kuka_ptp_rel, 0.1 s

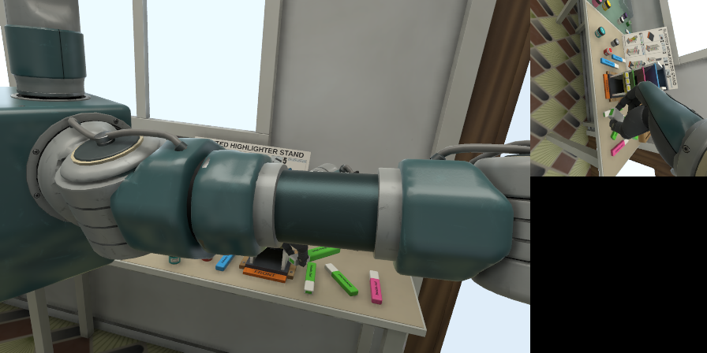R joints 109 65 -123 134 64 -35 -4, 431 -112 170, 36 -11 -93, 23 97 -2, 10, tips 15 29 124, 15 63 125, 6 45 63, -10 42 56, -22 42 51. Torso joints 712. Base. Camera -78 -471 542, 70 64 -32, 69 -72 8

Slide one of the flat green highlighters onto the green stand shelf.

PTP_REL {A1 -1.14, A2 -1.97, A3 1.22, A4 -0.91, A5 7.37, A6 1.37, A7 -10.55}
GRIP(0.0)
